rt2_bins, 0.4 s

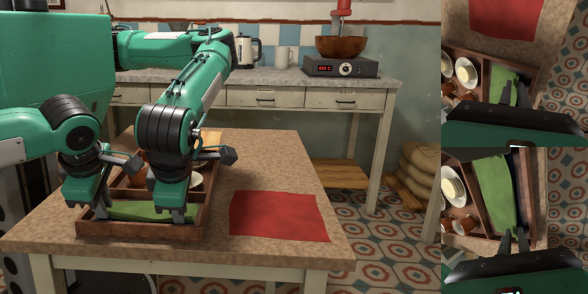R 398 -168 43, -18 38 -91, 35 -84 -42, 14. L 533 -111 40, -17 39 -91, 35 -84 -42, 14. Base. Camera 855 -581 373, -43 84 -34, 89 46 1

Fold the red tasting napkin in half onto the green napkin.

0 132 122 144 128 128 128 223 131 121 145 128 128 128 223 128 128 128
